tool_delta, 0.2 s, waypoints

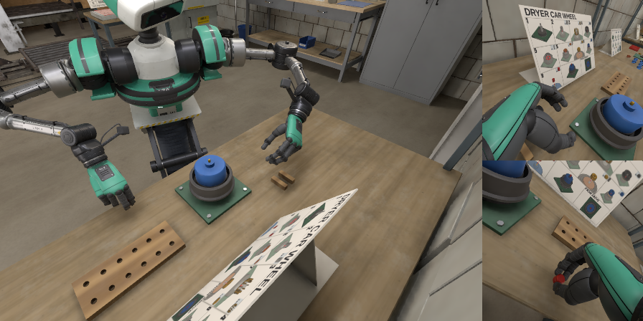R -339 567 438, 0 100 0, 69 0 -72, 9, tips 15 34 124, 23 59 126, 6 58 125, -10 40 60, -21 39 54. L 83 478 555, -72 67 -18, -24 0 97, 46, tips 15 -17 124, 24 -77 125, 6 -77 125, -10 -40 66, -22 -39 60. Base. Camera 1471, 0 68 74, 100 0 0

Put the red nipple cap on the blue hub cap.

R539519466500500505491t502516495i499490497m500493497r500500498l500501499 L500500500500500500501t500500500r500500500l500500500 B500500500
